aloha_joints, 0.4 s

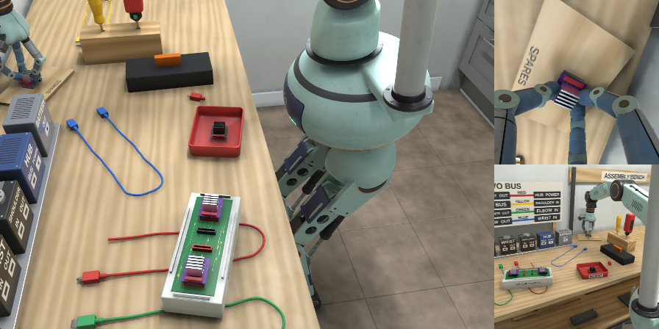R joints 10 60 43 2 69 13, 661 -124 886, 0 0 -100, 91 -41 0, 14, tips 0 -30 146, 8 5 144, -5 5 146. Torso joints 271. Base. Camera 333 843 1444, -14 -71 -69, -98 19 0
[0.182, 1.043, 0.746, 0.030, 1.210, 0.233, 0.10, 0.000, -0.030, 0.146, 0.008, 0.005, 0.144, -0.005, 0.005, 0.146, 0.271, 0.000, 0.000, 0.000]

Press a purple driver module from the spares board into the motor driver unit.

[0.183, 1.040, 0.746, 0.030, 1.213, 0.233, 0.00, 0.000, -0.024, 0.144, 0.004, 0.003, 0.142, 0.002, -0.001, 0.142, 0.271, 0.000, 0.000, 0.000]
